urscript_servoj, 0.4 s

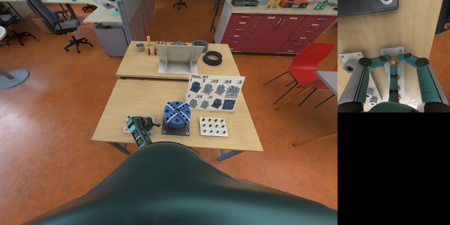R joints -27 12 82 -38 -82 -106, 457 117 26, 0 0 -100, -71 71 0, 20, tips 0 -17 152, 17 10 152, -15 9 152. Torso joints 726. Camera 99 -6 846, 52 -5 -85, -9 -100 0
servoj([-0.4743, 0.2072, 1.4321, -0.6704, -1.4284, -1.8565])
rq_move(221)
set_thumb([0.000, -0.017, 0.152])
set_index([0.017, 0.010, 0.152])
set_middle([-0.015, 0.009, 0.152])
set_torso([0.726])

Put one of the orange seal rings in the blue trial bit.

servoj([-0.4734, 0.2062, 1.4591, -0.6677, -1.4482, -1.8735])
rq_move(247)
set_thumb([0.000, -0.012, 0.150])
set_index([0.009, 0.005, 0.149])
set_middle([-0.009, 0.005, 0.149])
